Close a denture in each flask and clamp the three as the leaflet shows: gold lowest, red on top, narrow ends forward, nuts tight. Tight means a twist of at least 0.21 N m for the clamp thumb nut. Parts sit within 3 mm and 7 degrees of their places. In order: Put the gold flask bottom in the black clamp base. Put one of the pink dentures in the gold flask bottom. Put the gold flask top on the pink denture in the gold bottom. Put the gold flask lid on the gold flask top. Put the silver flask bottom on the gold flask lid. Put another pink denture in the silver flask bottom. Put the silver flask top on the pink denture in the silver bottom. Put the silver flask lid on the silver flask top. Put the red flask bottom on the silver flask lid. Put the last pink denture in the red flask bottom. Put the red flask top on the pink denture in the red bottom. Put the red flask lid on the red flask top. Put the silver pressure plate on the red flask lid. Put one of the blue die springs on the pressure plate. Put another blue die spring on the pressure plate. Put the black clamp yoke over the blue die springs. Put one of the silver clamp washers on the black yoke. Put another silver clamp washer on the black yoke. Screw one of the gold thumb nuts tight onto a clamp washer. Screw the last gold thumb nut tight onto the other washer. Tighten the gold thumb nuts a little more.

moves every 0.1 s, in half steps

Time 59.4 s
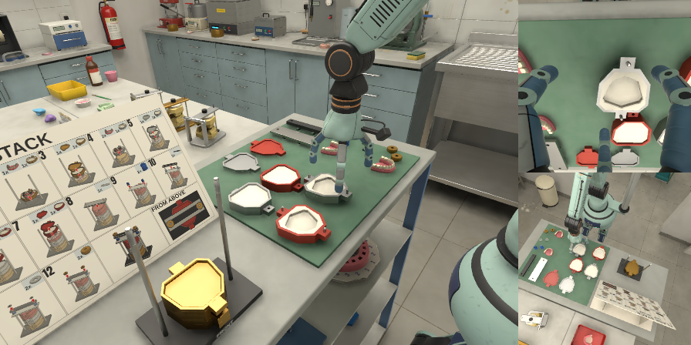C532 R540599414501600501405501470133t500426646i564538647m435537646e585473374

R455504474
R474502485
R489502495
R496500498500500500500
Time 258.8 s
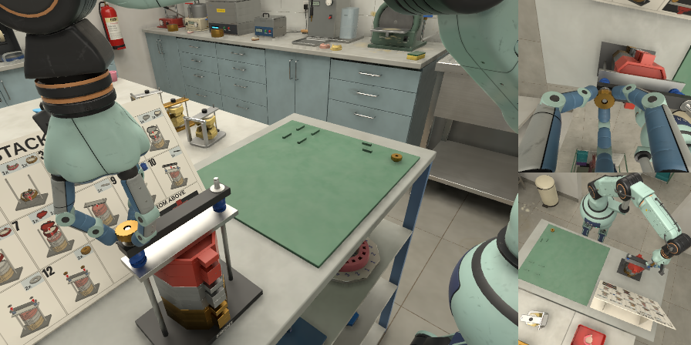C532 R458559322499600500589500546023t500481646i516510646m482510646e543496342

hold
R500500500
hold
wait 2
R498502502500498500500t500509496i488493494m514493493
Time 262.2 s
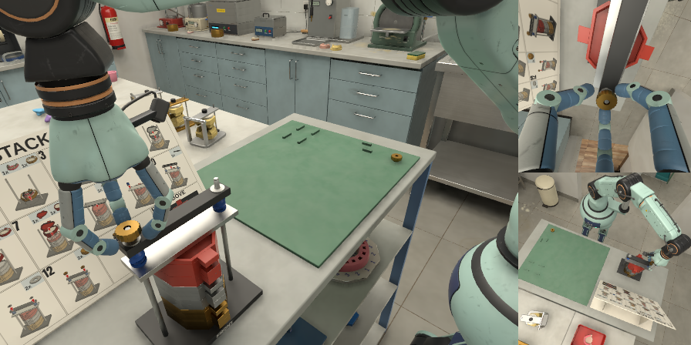C532 R457560323500600500562500422034t500475647i521513647m479513647e542497342

R500500500500390500500
R500500500500390500500
R500500500500400500500
R500500500500438500500
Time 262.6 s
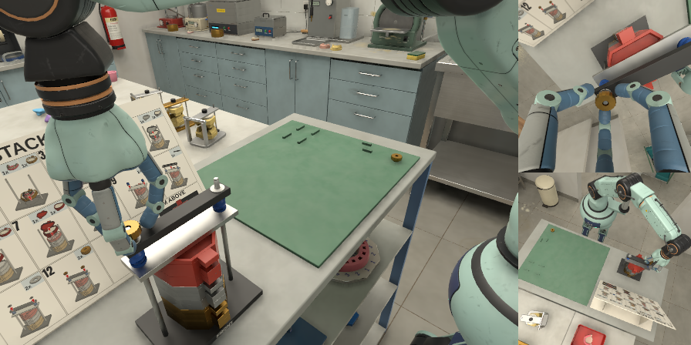C532 R457560323500600500599500490034t500475647i521513647m479513647e542497342

hold
hold
hold
R500496500500504500500t500505500i496497500m504497500
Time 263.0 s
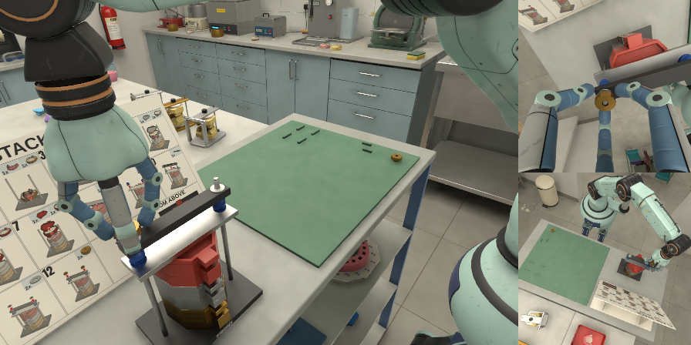C532 R457560323500600500600500500034t500475647i521513647m479513647e542497342

R500492498500508500500
R500496498500512500500t500505500i496497500m504497500
R500498500500522500500t500505500i495498500m499500500
R500500502500556500500t500505500i499500499
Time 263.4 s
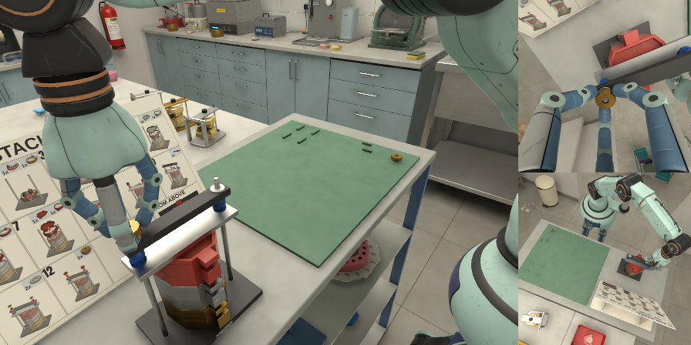C532 R457559322500600500599500489027t500480647i519510647m481512647e542497342

R500500500500590500500t500503498i494498497m507496497
R500500498500604500500t500505497i490495495m513492494
R502500498500608500500t500509495i484493493m517490492
R500500500500610500500
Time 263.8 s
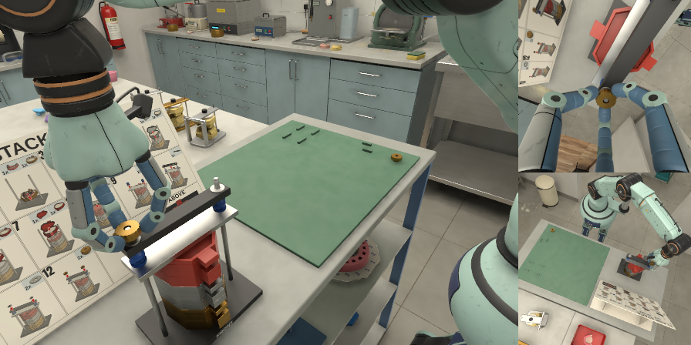C532 R457559323500600500566500425024t500482646i519508646m482510646e543496342

R500500500500606500500i484495493
R498500500500608500500
R498500500500610500500i483496493
R498500500500608500500m513493494
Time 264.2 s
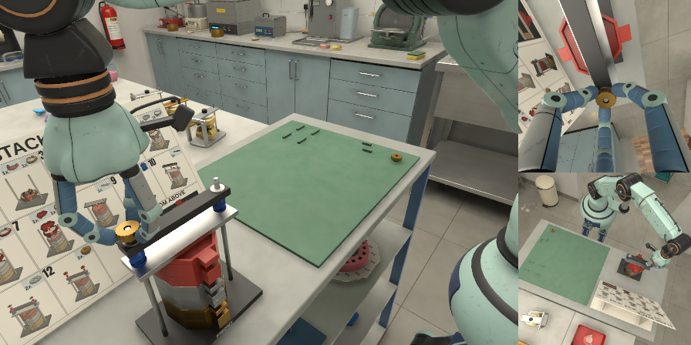C532 R458559323500600500501500400023t500482646i519508647m483510646e542497342

R498500500500606500500
R496500500500606502500
R496500500500608502500
R496500500500608500500
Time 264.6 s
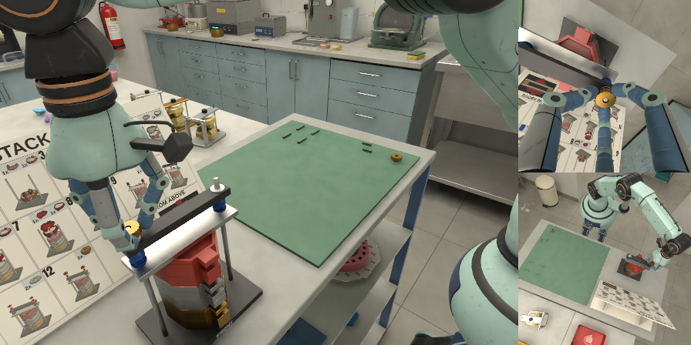C532 R458559323500600500422500438023t500482646i519508646m483510646e543496342

R496500500500610500500
R496498501500608502500t500510495i483498493
R496498501500608502500
R496498503500606502500
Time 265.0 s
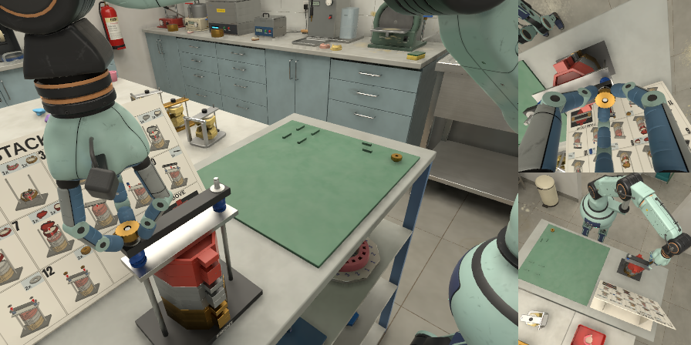C532 R458559322500600501400500504023t500481646i518508646m482509646e542497342

R496500503500608502500
R496500503500608500500
R496500503500610500500
R496500503500608502500
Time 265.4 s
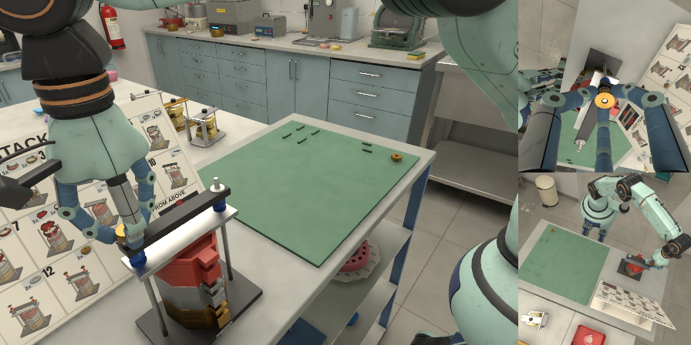C532 R458559322500600500443500582023t500481646i517508646m481508647e542497341

R498498504500608502500
R497498506500608500500m516496493
R497500506500608500500
R500498504500608502500
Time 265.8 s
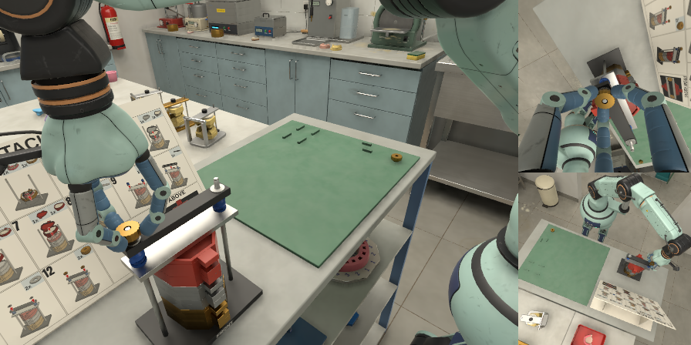C532 R458559322500600500520500598023t500481646i517509646m481509647e542497342

R500498504500608502500
R500500504500608500500
R500500504500602500500
R500500502500562500500
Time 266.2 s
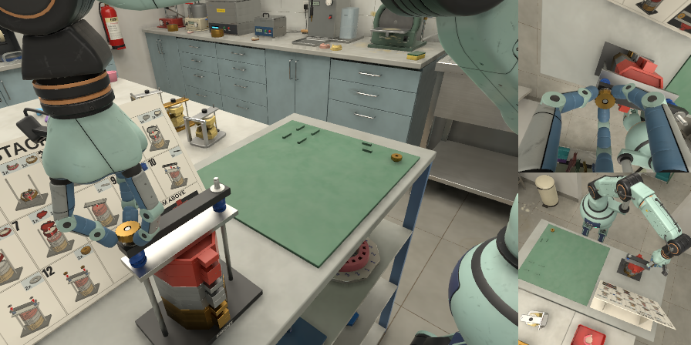C532 R457559322500600500584500554023t500482646i517509646m481509647e542497342

R500500502500524500500
hold
Ri486495493m517496493
Rt500507497i489496495m513496495
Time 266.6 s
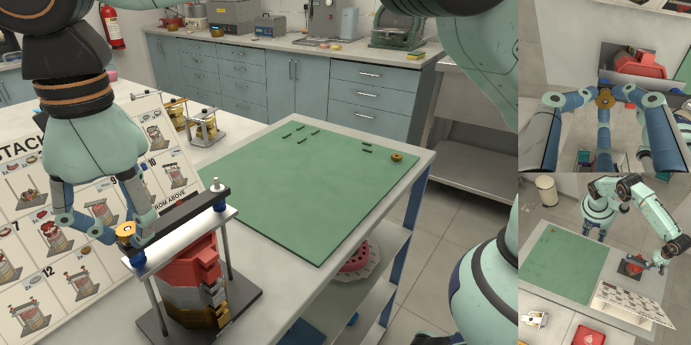C532 R457559322500600500589500545023t500482646i517509646m481510647e542497342

R502498502502496500500t500502499i496499499m504499499
R500498502502494500500t500499500i501501500m499500500
R500500502500490500500t500497500i503502500m497502500
R500500502500480500500t500496500i503502500m497502500
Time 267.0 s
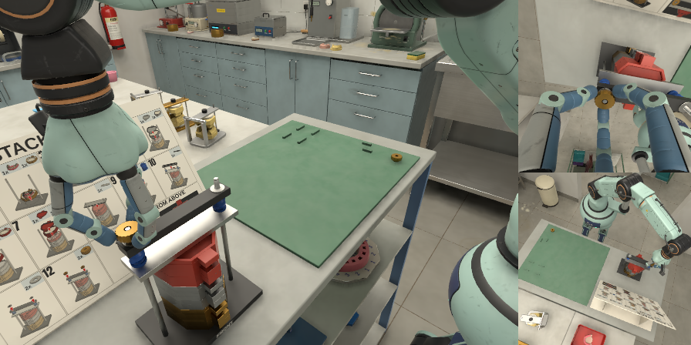C532 R457559323500600500586500551028t500479646i519511646m478510647e542497342

R500500500500446500500
R500500498500410500500
R500500500500396500500i501501500m500501500
R500500500500392500500t500499500m501501499
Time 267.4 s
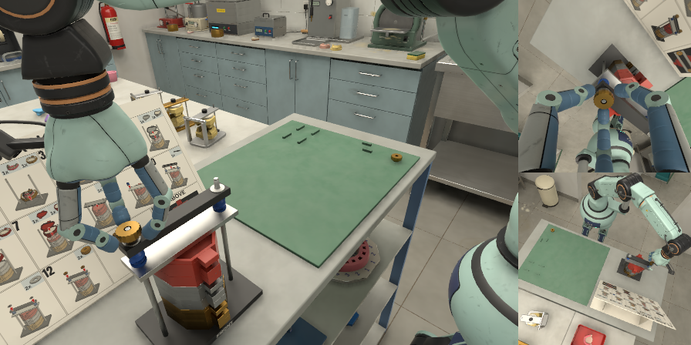C532 R457559323500600500537500593033t500477646i521512647m477512647e542497342

R500500500500392500500i501501500
R500500500500392500500t500498501
R500500500500392500500
R500500500500394500500
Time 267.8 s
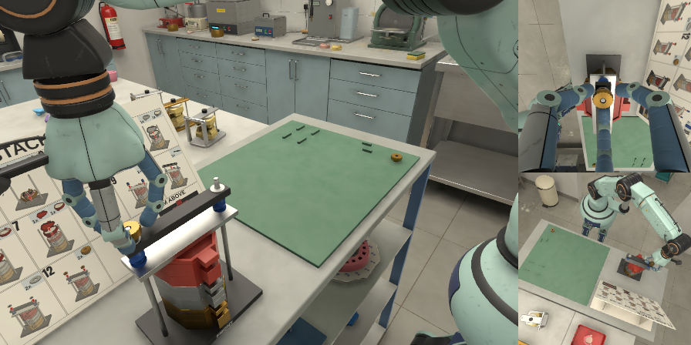C532 R457559322499600500467500594034t500475647i521513647m478512646e542497342

R500500502500394500500
R500500502500390498500
R500500500500392498500
R500500498500394500500
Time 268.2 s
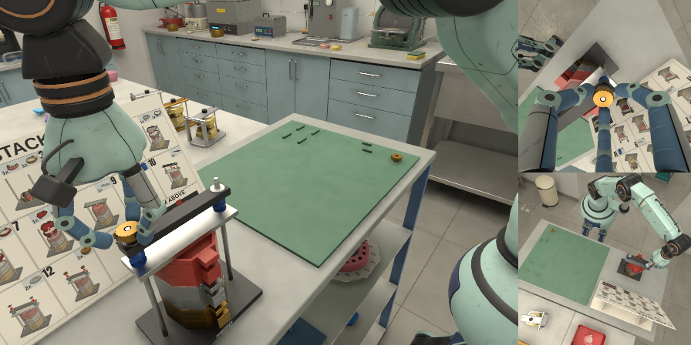C532 R457559323500600500405500531034t500475647i521513647m478512646e542497342

R500500500500394500500
R500500500500392500500
R500500500500392500500
R500500500500394500500
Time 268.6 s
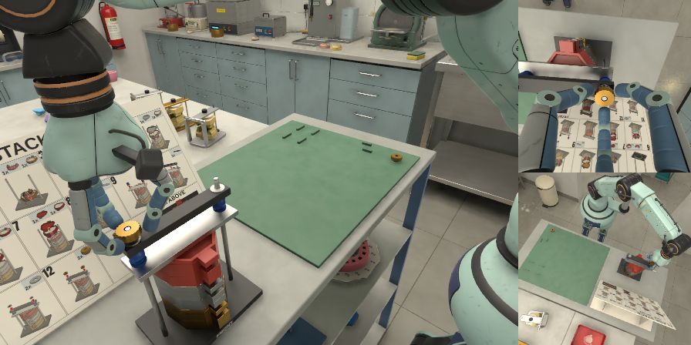C532 R457559323500600500408500461034t500475647i521513647m478512646e542497342

R500500498502392500500
R500500498502392500500
R500500500500394500500
R500500502500390500500
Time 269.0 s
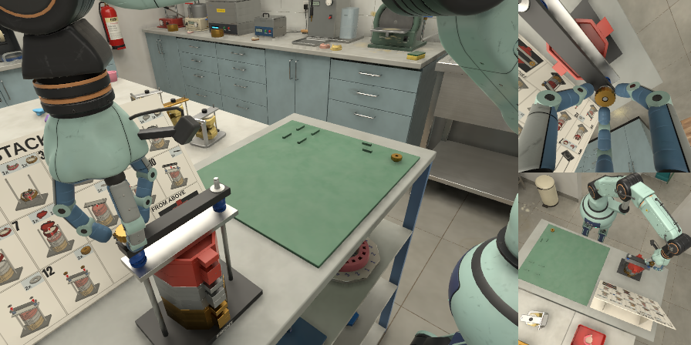C532 R457559323500600500475500403034t500475647i521513647m478512646e542497342

R500500500500394500500
R500500500500394500500
R500500500502390500500
R500500500502390500500
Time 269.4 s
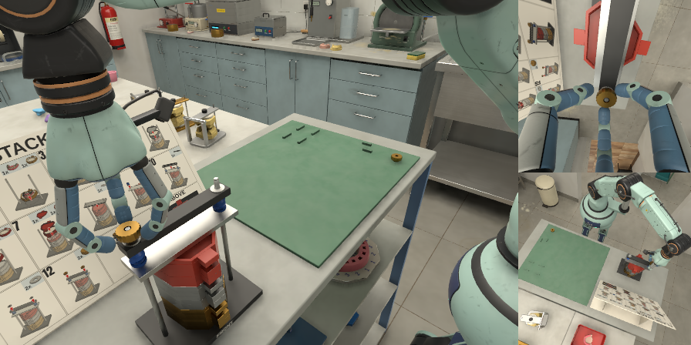C532 R457559323500600500545500411034t500475647i521513647m478512646e542497342

R500500500500392500500
R500500500500392500500
R500500500500394500500
R500500500500400500500
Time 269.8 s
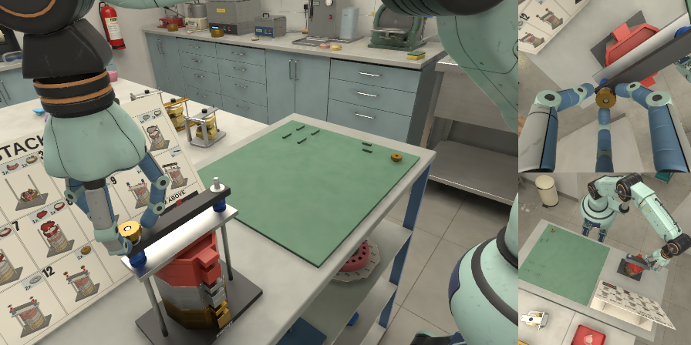C532 R457559322500600500598500480034t500475647i521513647m478512646e542497342

R500500500500436500500
R500500500
hold
hold
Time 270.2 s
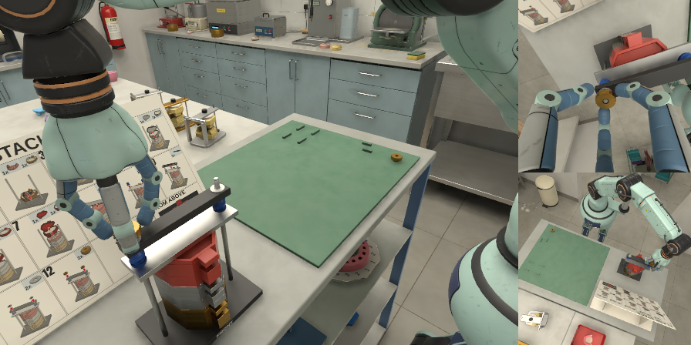C532 R457559322500600500600500499034t500475647i521513647m478512646e542497342

R500500500500504500500t500506500i496497500m504498501
R500500500500508500500
R500500500500512500500t500506500i496497500m504498500
R500500500500522500500t500506500i498499500m501500500
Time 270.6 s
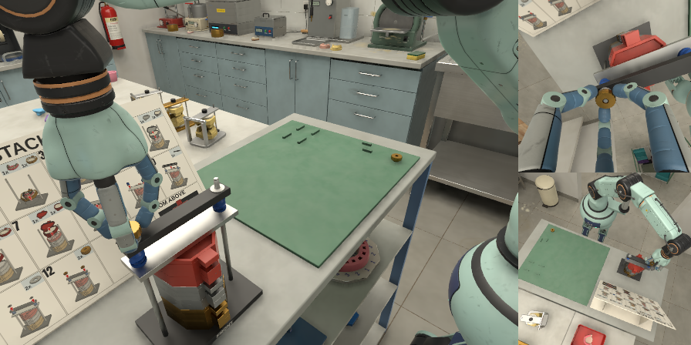C532 R457559322500600500600500492027t500480647i519510647m480511647e542497342

R500500500500556500500t500502499m502499499
R500500500500590500500t500505498i493497497m507495497
R500500500500602500500t500508496i487494494m513492494
R500500500500608500500t500511495i483492492m515490492
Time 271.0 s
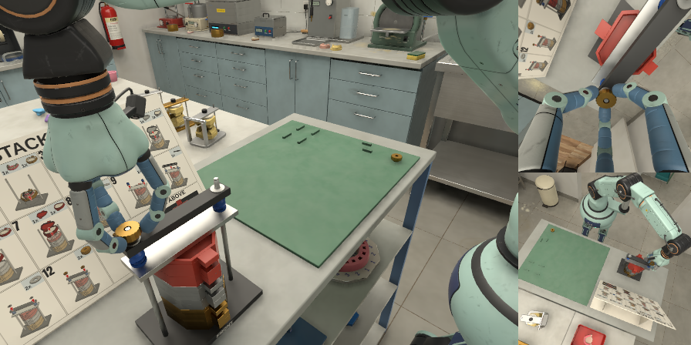C532 R457559323500600500580500440024t500482647i519509647m482511647e542497342

R500500500500608500500i483493492
R500500498500608500500
R500500498500608500500i484494492m513492493
R498498498500608500500
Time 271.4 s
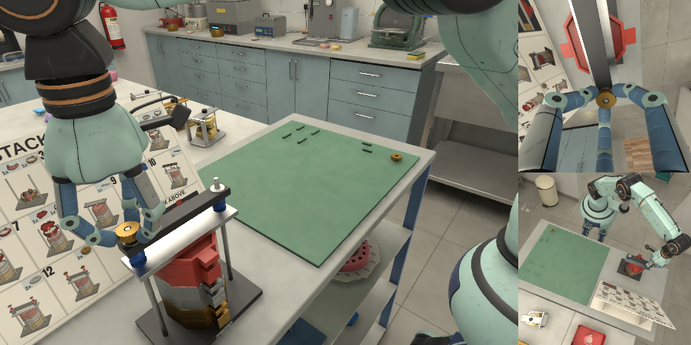C532 R458559323500600500501500400023t500482647i519509647m483510646e542497342

R498498498500608500500i484495493
R498498498500608502500
R496498500498606502500
R496500500498606502500i483495492m513492494
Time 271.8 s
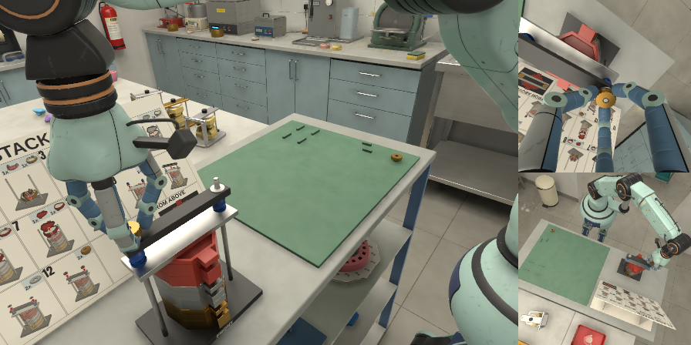C532 R458559323500600500435500424023t500482647i519508647m483510646e543496342

R496500500500608500500
R494500499500610500500
R494500499500608502500
R496500500500608502500
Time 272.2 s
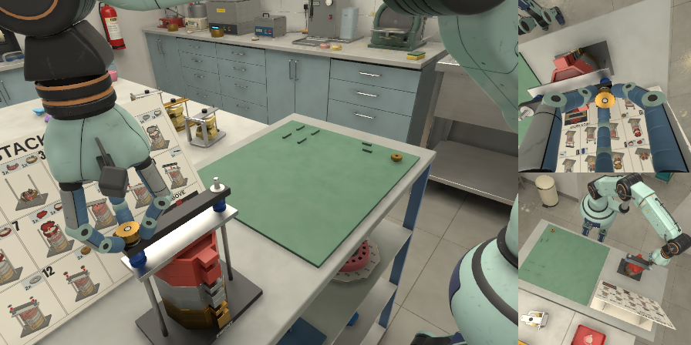C532 R458559322500600500400500495023t500481647i518508646m482509646e542497342

R496500501500606502500i484497493m513495494
R496500501500606500500
R496500501500608500500
R496500503500608502500
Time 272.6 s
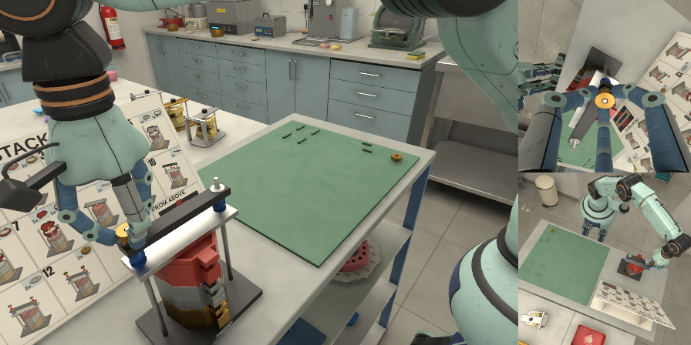C532 R458559322500600500435500576023t500481647i518509646m482509647e542497341

R496498503500606502500
R496498503500610502500
R498500504500610502500
R498500504500608502500
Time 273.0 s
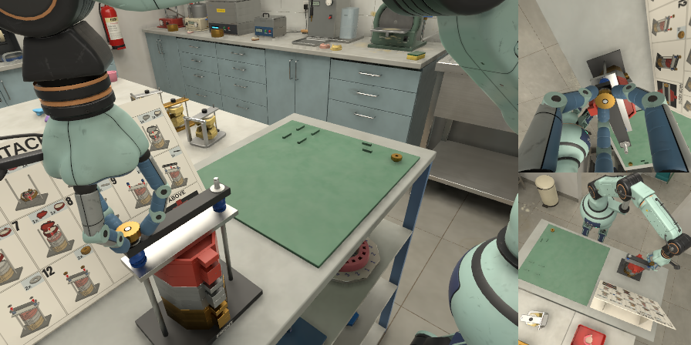C532 R458559322500600500500500600023t500482647i517510646m481509647e542497342

R498500504500608500500
R500500504500608500500i486494493m516495493
R500500504500606500500
R500498502500600500500
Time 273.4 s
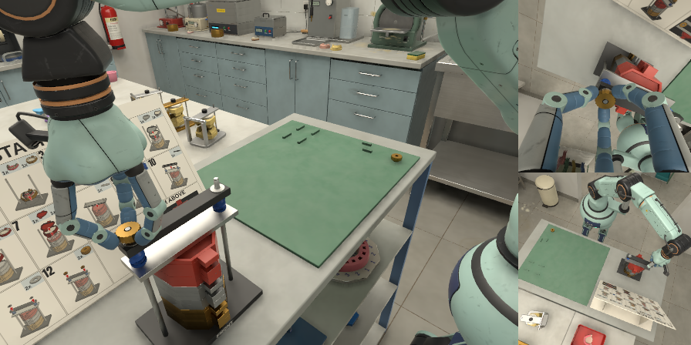C532 R457559322500600500572500569023t500482647i517509646m481510647e542497342

R500498502500564500500
hold
R502500502502504500500
hold
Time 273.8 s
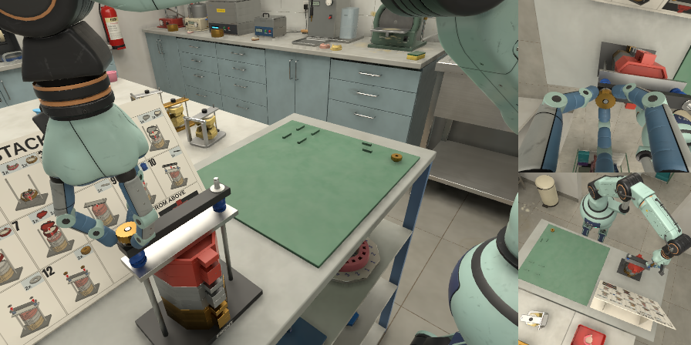C532 R457559322500600500589500545023t500482646i518509646m482510647e542497342

hold
R500498502500496500500t500508496i489496495m511495495
R500498502500494500500t500503499i496499499m504498499
R500498502500490500500t500499500i501500500m499501500
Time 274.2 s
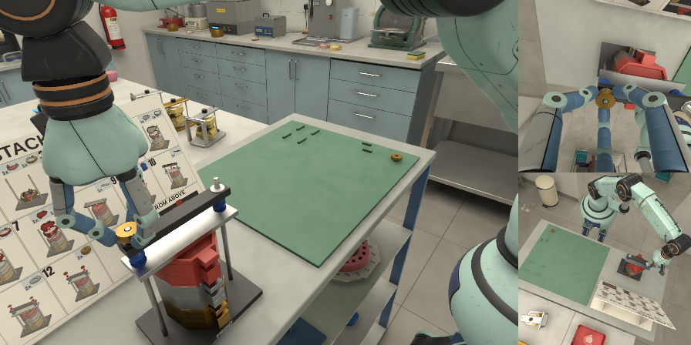C532 R457559322500600500588500548024t500482647i518510647m481510647e542497342

R502498502500480500500t500497500i503501500m498502500
R500500502500446500500t500495500i504502500m497503500
R500500500500410500500
R500502500500396500500i501501500
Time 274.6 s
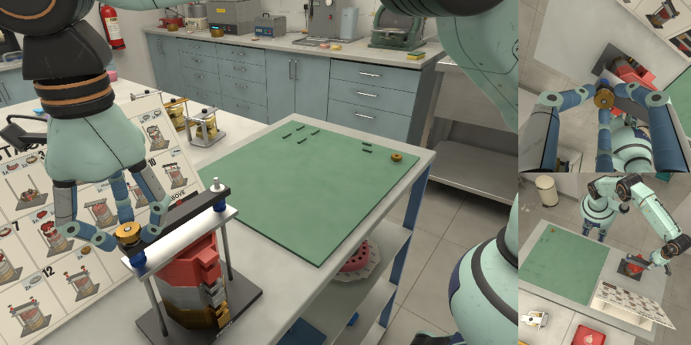C532 R457559322500600500563500578032t500477647i521512647m478512647e542497342

R500500500500392500500t500498500m500500499
R500500500500392500500
R500500500500394500500i500501500
R500500500500394500500
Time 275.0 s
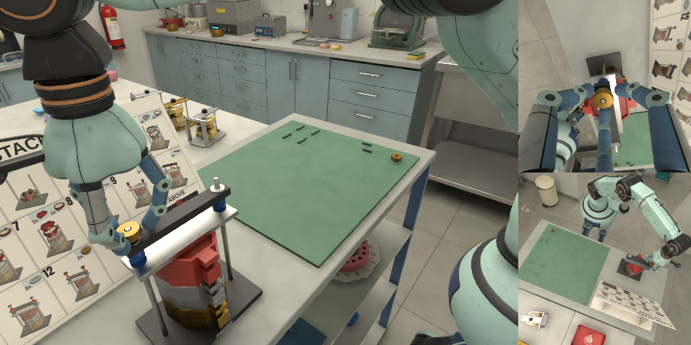C532 R457559322500600500487500599033t500475647i521512647m478512646e542497342

R500500500500392500500
R500500500500392500500
R500500500500392500500
R500500500500390500500
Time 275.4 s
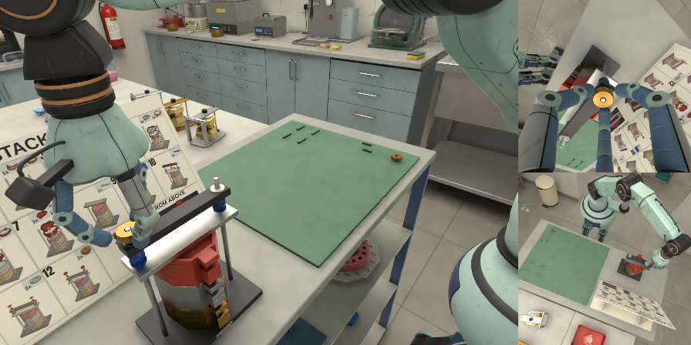C532 R457559323500600500419500558034t500475647i521513647m478512646e542497342

R500500500500392500500
R500500500502394500500
R500500500502392500500
R500500500500394500500
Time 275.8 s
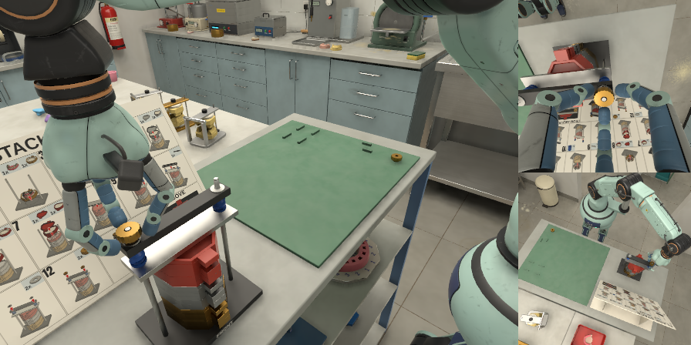C532 R457559323499600500402499480034t500475647i521513647m478512646e543496342

R500500502500394498500
R500500502500392498500
R500500500500392500500
R500500500500392500500
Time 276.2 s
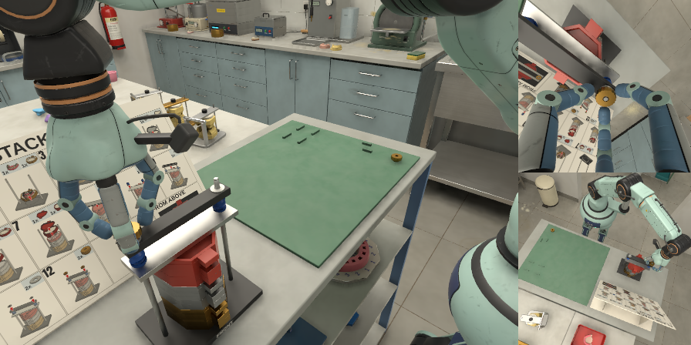C532 R457559323500600500447500415034t500475647i521513647m478512646e542497342

R500500500502392500500
R500500498502392500500
R500500498500392500500
R502500500500392500500
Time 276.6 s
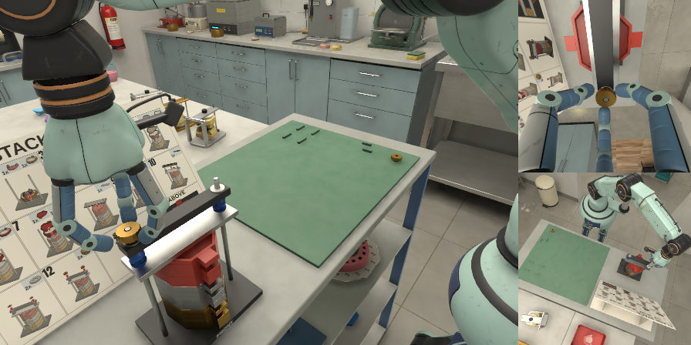C532 R457559322500600500536500407034t500475647i521513647m478512646e542497342

R502500502500392500500
R500500500500394500500
R500500500500392500500
R500500500500392500500
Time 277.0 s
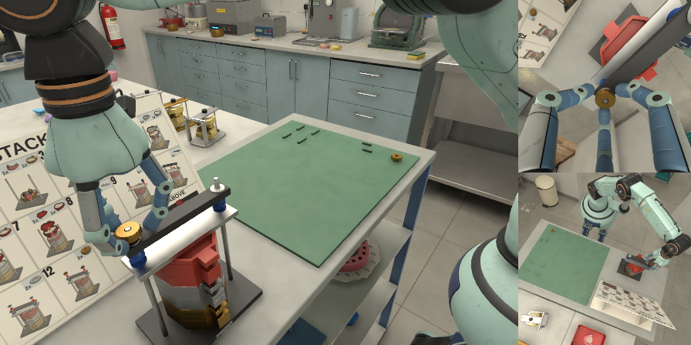C532 R458559323500600500592500462034t500475647i521513647m478512646e542496342

R500500500500400500500
R500502500500436500500
hold
hold
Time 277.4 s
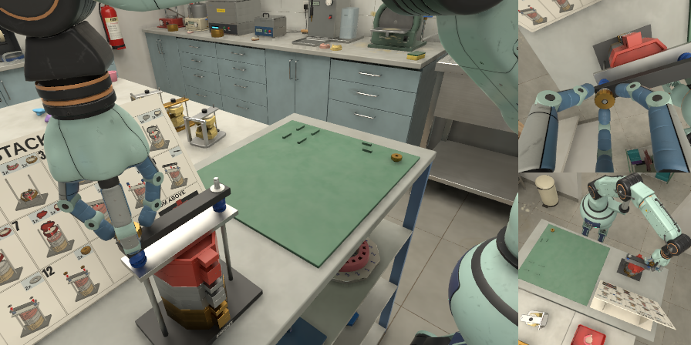C532 R458559323500600500600500499034t500475647i521513647m478512646e542497342

hold
R498498500500504500500t500506500i496497500m504498500
R498498500500506500500
R500500500500512500500i496497500
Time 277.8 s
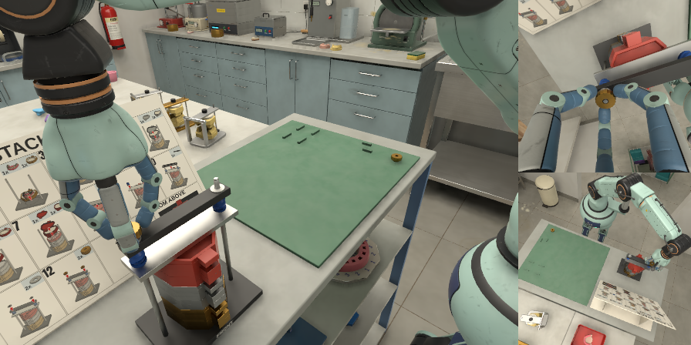C532 R457559322500600500600500496027t500480647i519511647m480511647e542497342

R500502500500524500500t500506500i495497500m499500500
R500502500500556500500t500503499i496498499m503498499
R500500500500588500500t500507497i491496496m508495497
R500500498500604500500t500509495i487494493m514492494
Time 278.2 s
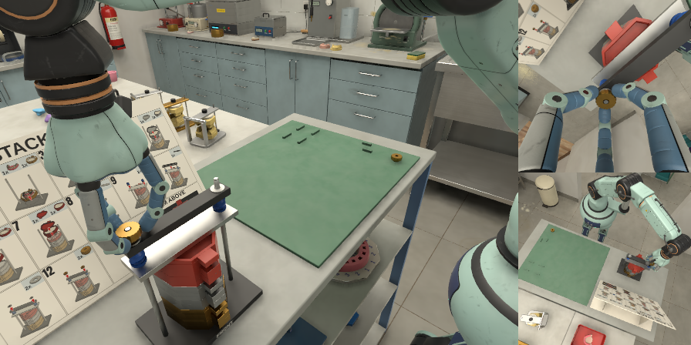C532 R457559323500600500590500457025t500482647i518509647m481511646e542497342

R500500498500608500500t500510495i485494492m514491493
R500500500500608500500i484495492
R500498500500608500500
R498498500500608500500m512492494
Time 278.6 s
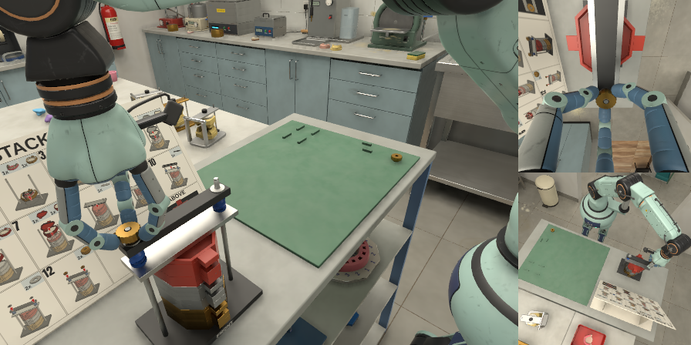C532 R458560323500600500521500402023t500483646i518509647m482511646e542497342

R498498498500608500500i484496493
R498498498500608502500
R496498498500606502500
R496498498500608500500
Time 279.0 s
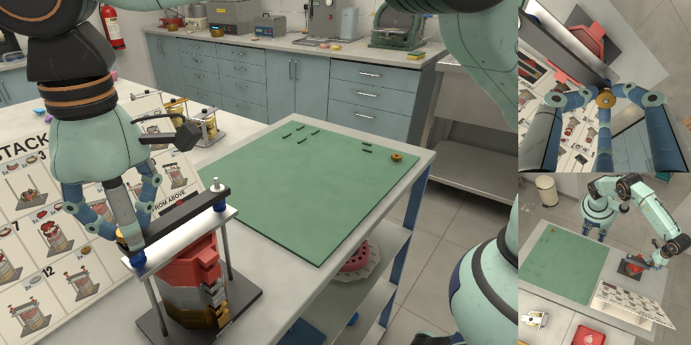C532 R458560323500600500443500418023t500482646i519508647m482510646e543496342

R494498497500608500500
R494498499500608502500i483497492m511493494
R496498501500606502500
R496498501500606502500
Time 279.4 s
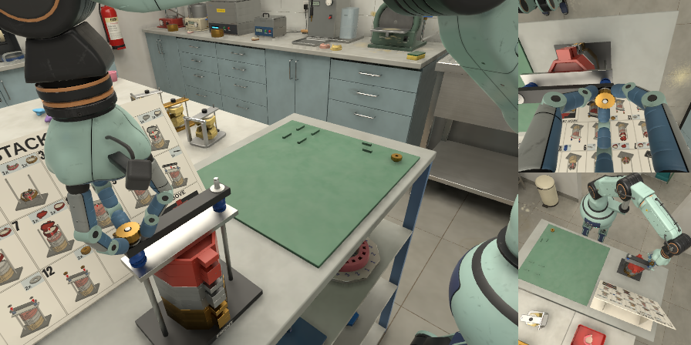C532 R458560322500600501401500484023t500481647i518508646m482509646e542497342

R496498501500608502500
R496498503500608502500i484498493
R496498503498608502500
R496498503500610502500
